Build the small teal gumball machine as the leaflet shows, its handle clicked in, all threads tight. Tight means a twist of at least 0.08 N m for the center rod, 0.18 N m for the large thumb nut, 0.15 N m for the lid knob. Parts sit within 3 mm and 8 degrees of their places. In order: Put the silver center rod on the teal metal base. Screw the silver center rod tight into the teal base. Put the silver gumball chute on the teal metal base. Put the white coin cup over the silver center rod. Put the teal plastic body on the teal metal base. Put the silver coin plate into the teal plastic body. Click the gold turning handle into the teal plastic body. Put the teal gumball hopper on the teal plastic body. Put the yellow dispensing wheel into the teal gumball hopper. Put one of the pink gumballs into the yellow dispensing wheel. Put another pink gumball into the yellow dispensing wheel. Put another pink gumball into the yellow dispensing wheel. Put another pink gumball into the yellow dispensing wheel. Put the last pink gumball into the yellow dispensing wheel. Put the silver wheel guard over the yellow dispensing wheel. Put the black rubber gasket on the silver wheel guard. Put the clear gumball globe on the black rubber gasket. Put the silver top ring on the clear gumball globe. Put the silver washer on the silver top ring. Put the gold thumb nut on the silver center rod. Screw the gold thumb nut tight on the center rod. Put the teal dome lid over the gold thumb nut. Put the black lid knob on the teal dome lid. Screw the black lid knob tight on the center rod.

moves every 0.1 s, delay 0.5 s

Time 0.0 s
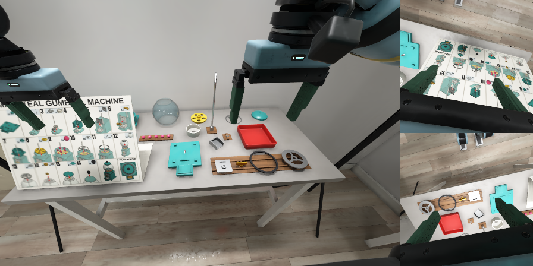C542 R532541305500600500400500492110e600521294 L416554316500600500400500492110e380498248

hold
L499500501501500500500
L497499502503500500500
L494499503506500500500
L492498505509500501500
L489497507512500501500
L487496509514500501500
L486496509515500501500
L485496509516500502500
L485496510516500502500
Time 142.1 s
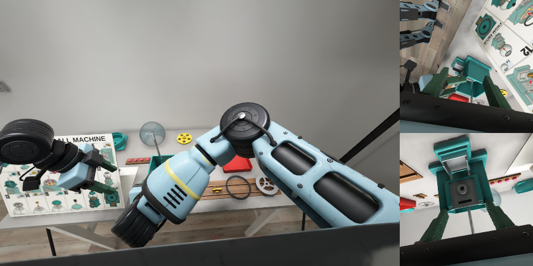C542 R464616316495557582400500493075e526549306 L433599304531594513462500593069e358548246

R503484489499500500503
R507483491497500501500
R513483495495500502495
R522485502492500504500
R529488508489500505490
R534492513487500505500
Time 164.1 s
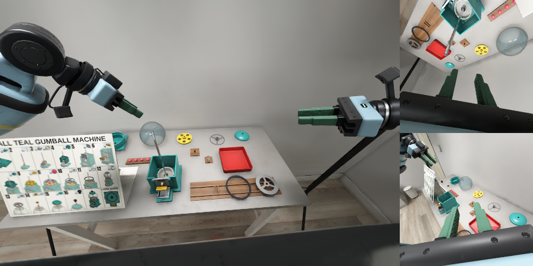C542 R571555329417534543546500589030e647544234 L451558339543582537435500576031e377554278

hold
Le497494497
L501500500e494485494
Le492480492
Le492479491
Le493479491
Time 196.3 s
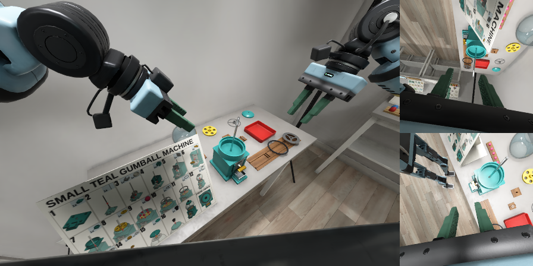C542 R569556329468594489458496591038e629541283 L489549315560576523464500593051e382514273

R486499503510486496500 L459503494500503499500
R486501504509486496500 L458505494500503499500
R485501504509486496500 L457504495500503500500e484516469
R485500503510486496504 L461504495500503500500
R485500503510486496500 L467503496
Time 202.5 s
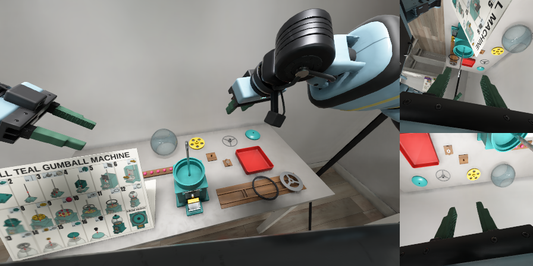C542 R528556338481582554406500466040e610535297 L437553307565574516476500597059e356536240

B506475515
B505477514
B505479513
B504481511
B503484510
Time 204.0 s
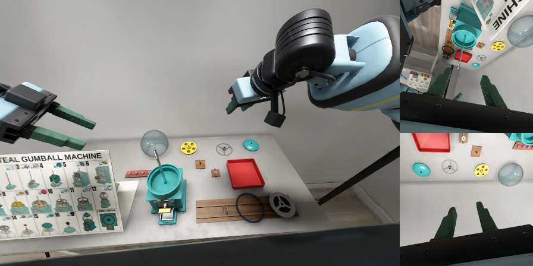C542 R528556338481582554406500466040e611535298 L437553307565574516476500597059e357536239

R494508506
R488514510501500500500
R484520514502500501500
R481526519502500501500
R479529521502500501500
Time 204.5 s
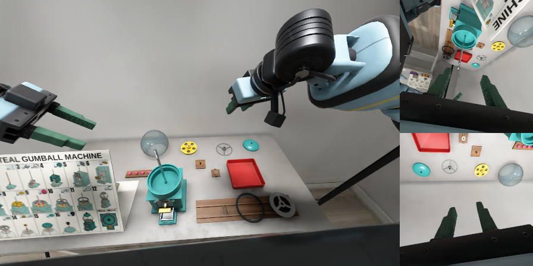C542 R528556339481582554406500466040e611535299 L437553307565574516476500597059e357536239

R477531522503500501500
R477531522503500501500
R477530522503500501500
R477530523
R477531523502500501500
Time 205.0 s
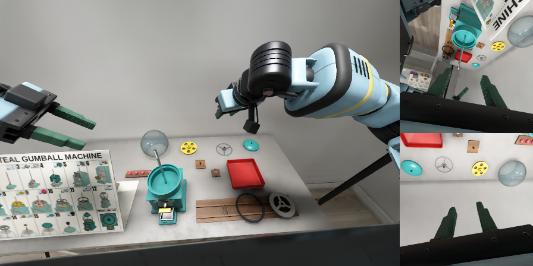C542 R519568347480580556406500466040e604541304 L437553307565574516476500597059e357536239

R477532522503500501500
R477532521503500501500
R477532521503500501500
R479531519
R482531516502500501500
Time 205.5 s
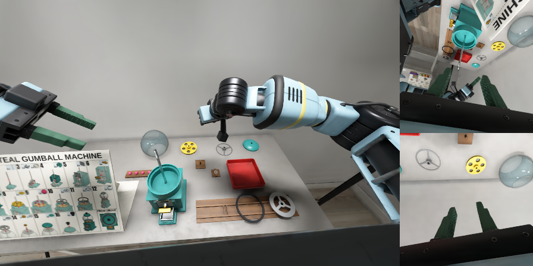C542 R506585360479578559406500466040e593551309 L437553307565574516476500597059e357536239

R485531512
R488532509
R490531507
R492533505
R492532505
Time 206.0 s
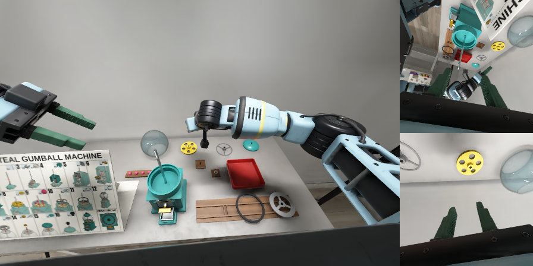C542 R495602370478575563406500467040e580560312 L437553307565574516476500597059e358536239

R492531505
R492527504
R494523503
R496516502
R497511501
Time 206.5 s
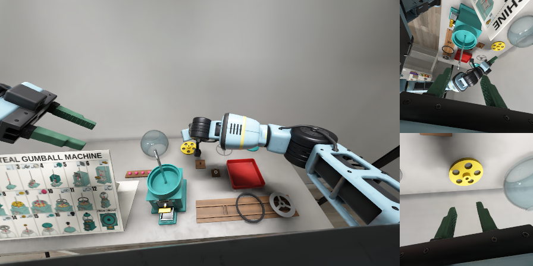C542 R489620374478575563406500467040e572569311 L437553307565574516476500597059e357536239

R499505501
hold
hold
R500502501
R499504502500500500497
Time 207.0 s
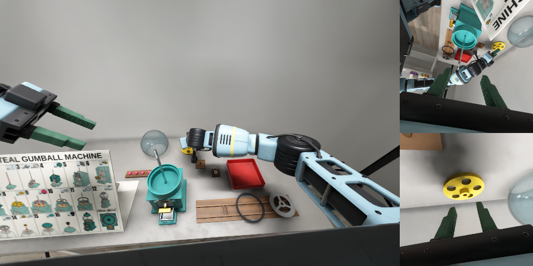C542 R486631376478574563406500466040e567575310 L437553307565574516476500597059e357536239

R499507503500500500507
R498509504500500500497
R498512503
R499512503
R500510503
R500507502
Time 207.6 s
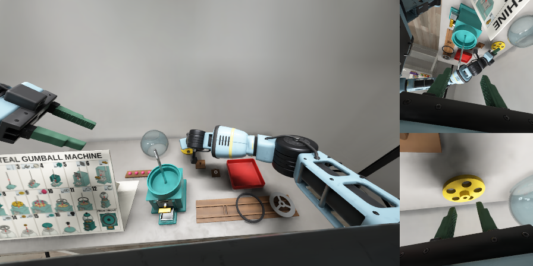C542 R486633376478574563406500466037e566575310 L437553307565574516476500597059e357536239

R499504501
R499503500500500500503
hold
R501501500500500500495
R501500500500500500463
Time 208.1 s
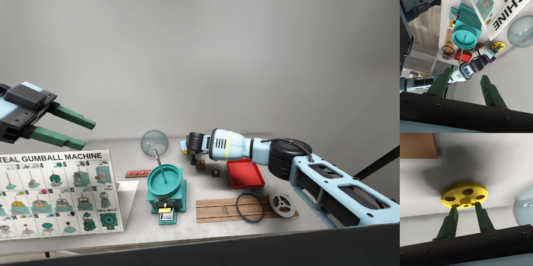C542 R485639378478575563406500467034e563578309 L437553307565574516476500597059e357536239

hold
hold
hold
hold
hold
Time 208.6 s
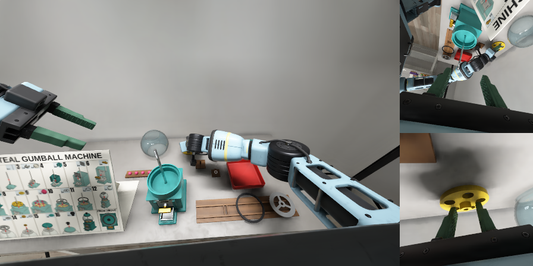C542 R485640378478574563406500467020e563578308 L437553307565574516476500597059e357536239

R500498500
R500496500
R500493500
R500490500
R501483499
R502476498
R504469496
R505465494500499500500
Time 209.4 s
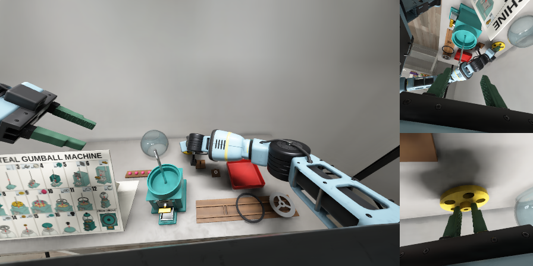C542 R485639378478575563406500467020e563578309 L437553307565574516476500597059e358536239

R504462491500498500500
R503461487500498500500
R502461483500497500500
R501463479500496500500
R501464477500495500500e514485501
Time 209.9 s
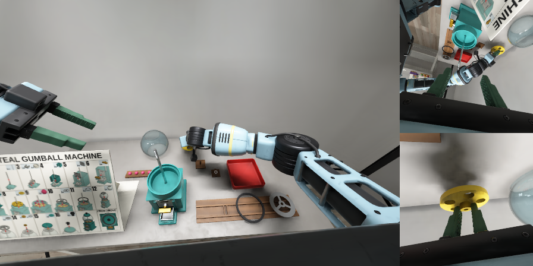C542 R486626377477574563406500466020e569571311 L437553307565574516476500597059e358536239

R500464476499495500500
R500463475499495500500
R499463474500495500500
R499465474500495500500
R500465475500495500500
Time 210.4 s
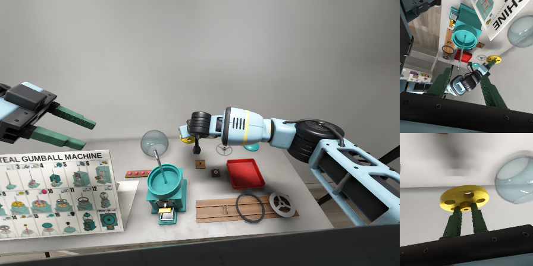C542 R488605368474574562408500461020e577560312 L437553307565574516476500597059e357536239

R500465475500494500500
R499464475499494500500
R497466474499495500500
R495469473500495500500
R490474471500494500500
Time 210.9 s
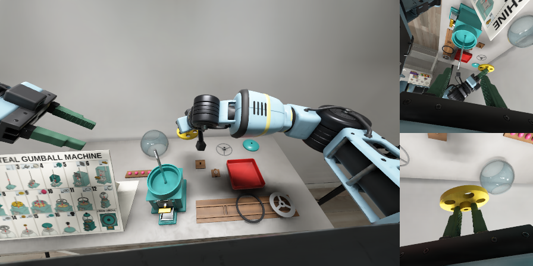C542 R488583352467574559413500451020e582550312 L437553307565574516476500597059e357536239

R486479468500494500500
R482485466500494499500
R479489465500493500500
R478492467500494500500
R480496471500495500500
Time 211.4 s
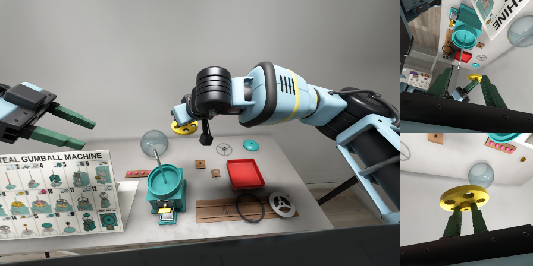C542 R486567339462574555418500443020e583540312 L437553307565574516476500597059e357536239

R484501476499496500500
R487503480
R490505485500499500500
R492506489
R495505492
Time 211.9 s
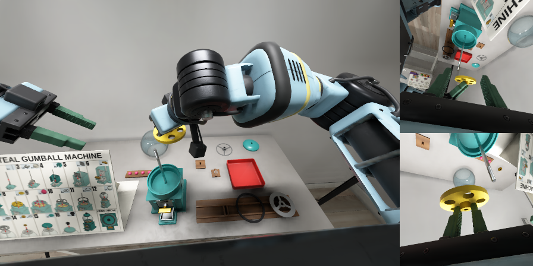C542 R476560321456574550425500434020e572535313 L437553307565574516476500597059e358536239

R497503495
hold
hold
hold
R500500500
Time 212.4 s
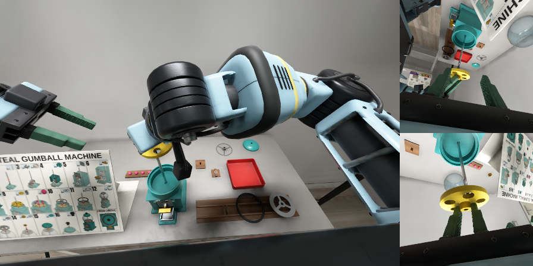C542 R470563312455575549427500432020e565534313 L437553307565574516476500597059e358536239

hold
R500501500
R500502500
hold
R499501501
R499501501
R500501500
R500501500
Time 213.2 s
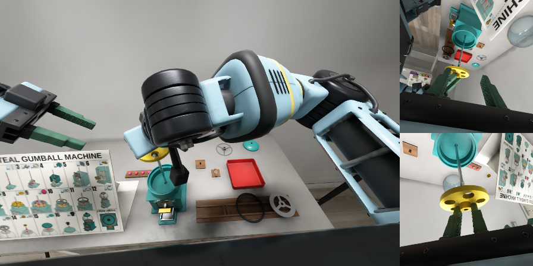C542 R469563311455575549427500432020e565535313 L437553307565574516476500597059e358536239

hold
R500500500
hold
hold
hold
